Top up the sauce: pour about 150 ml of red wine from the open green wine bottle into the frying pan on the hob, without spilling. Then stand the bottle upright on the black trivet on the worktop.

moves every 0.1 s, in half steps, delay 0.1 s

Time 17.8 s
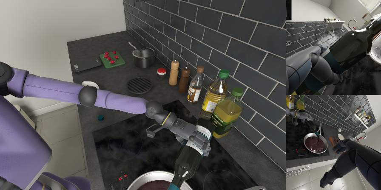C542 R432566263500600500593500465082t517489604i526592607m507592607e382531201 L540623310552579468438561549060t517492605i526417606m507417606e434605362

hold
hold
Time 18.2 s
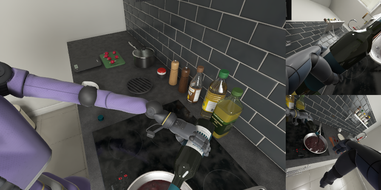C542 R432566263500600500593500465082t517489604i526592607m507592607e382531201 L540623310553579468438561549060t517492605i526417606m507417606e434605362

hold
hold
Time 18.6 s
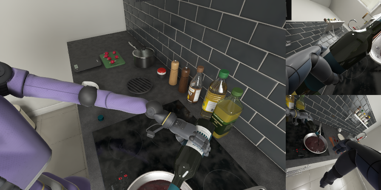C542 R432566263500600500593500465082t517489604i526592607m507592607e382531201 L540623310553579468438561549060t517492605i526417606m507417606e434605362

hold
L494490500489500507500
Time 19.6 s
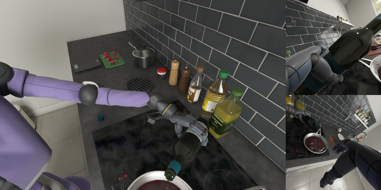C542 R432566263500600500593500465082t517489604i526592607m507592607e382531201 L538619316534573441423557527060t517492605i526417606m507417606e434605365

L467476578471492520500
L462478590473490518500
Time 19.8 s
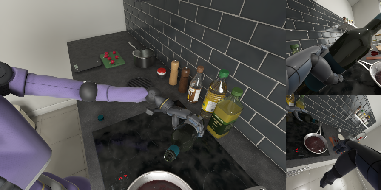C542 R432566264500600500594500465082t517489604i526592607m507592607e382531201 L535617322529568433418553519060t517492605i526417606m507417606e432606371

L459478595473488518500
L457480599473486516500
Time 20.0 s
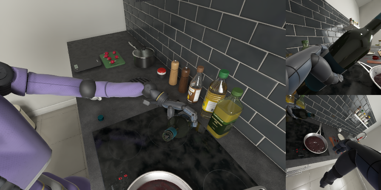C542 R432566263500600500593500465082t517489604i526592607m507592607e382531201 L530615334526562426413548509060t517492605i526417606m507417606e425608383

L457484599475486514500
L455488599477486512500
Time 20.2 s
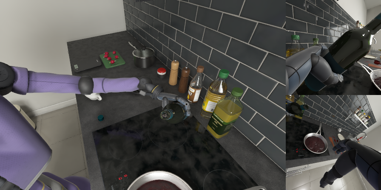C542 R432566264500600500593500465082t517489604i526592607m507592607e382531201 L527613342527557422410544501060t517492605i526417606m507417606e422609387

L457488601477484510500
L455488601477484510500e446498554
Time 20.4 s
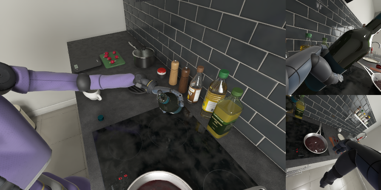C542 R432566264500600500593500465082t517489604i526592607m507592607e382531201 L523613353528551419408539493060t517492605i526417606m507417606e416610394

L455490599477484510500e447496548
L455492599479484509500e449498541
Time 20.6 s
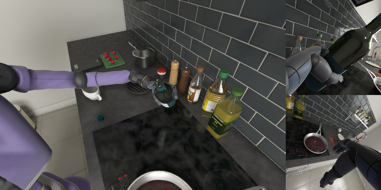C542 R432566264500600500593500465082t517489604i526592607m507592607e382531201 L517612366532543416407533482060t517492605i526417606m507417606e406610403

L455494599479484507500e450502533
L455494599479484507500e452504527
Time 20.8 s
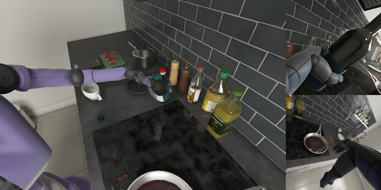C542 R432566264500600500593500465082t517489604i526592607m507592607e382531200 L513611377536537414408529474060t517492605i526417606m507417606e400610406

L455494599479484507500e454506521
L455496599478482506500e457508517
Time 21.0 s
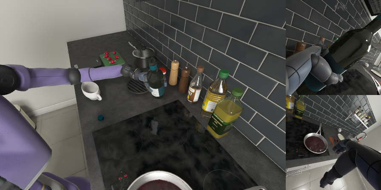C542 R432566264500600500593500465082t517489604i526592607m507592607e382531200 L508611387540531414409524466060t517492605i526417606m507417606e395610409

L455498599478482504500e461508513
L455502599478482504500e465508508
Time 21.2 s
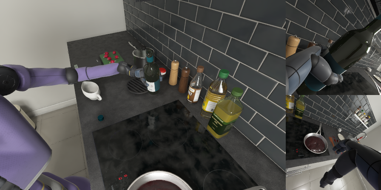C542 R432566264500600500593500465082t517489604i526592607m507592607e382531200 L505611395544526414410520460060t517492605i526417606m507417606e392611410

L455502599476482504500e470508504
L453504597474482502500e474510502
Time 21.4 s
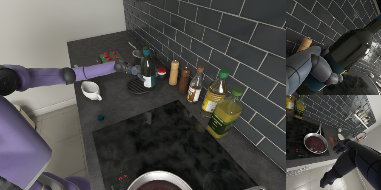C542 R432566264500600500593500465082t517489604i526592607m507592607e382531200 L500611409550518415414513451060t517492605i526417606m507417606e386612411

L455508595474482502500e480508501
L455514593476482502500e488508499
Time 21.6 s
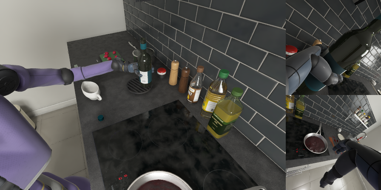C542 R432566264500600500593500465082t517489604i526592607m507592607e382531200 L495612420556510418417507445060t516492605i526417606m507417606e383613411

L458516585480484501500e496506500
L465530568488490499500e510502497
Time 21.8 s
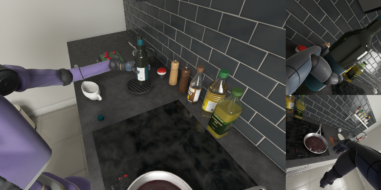C542 R432566264500600500593500465082t517489604i526592607m507592607e382531200 L491614430561503421421501439060t516492605i526417606m507416606e382614411

L477536549
L486538523
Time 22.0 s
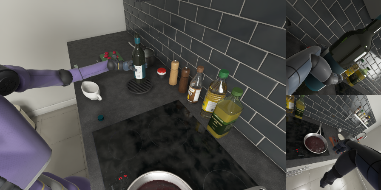C542 R432566264500600500593500465082t517489604i526592607m507592607e382531200 L488618437563499423423499437060t516492605i526417606m507416606e384614410

L494534506
L496526498
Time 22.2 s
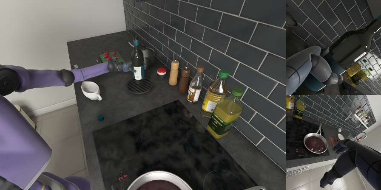C542 R432566264500600500593500465082t517489604i526592607m507592607e382531200 L487622439563499423423500437060t516492605i526417606m507416606e386614410

L496516498
L496510498502500502500
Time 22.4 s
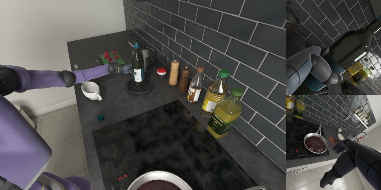C542 R432566263500600500593500465082t517489604i526592607m507592607e382531200 L487625439563499423423500437060t517492605i526417606m507416606e388615408

hold
hold
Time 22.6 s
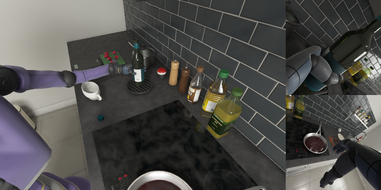C542 R431566263500600500593500464082t517489604i526592607m507592607e382531201 L487625439563499422422501437060t518492605i526417606m507417606e389615409

hold
hold
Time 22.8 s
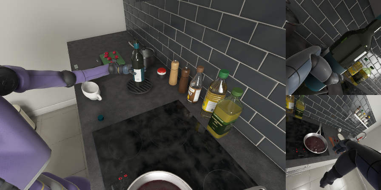C542 R431566263500600500593500465082t517489604i526592607m507592607e382531201 L487625439563500422422501437060t518492605i526417606m507417606e389615409

hold
hold
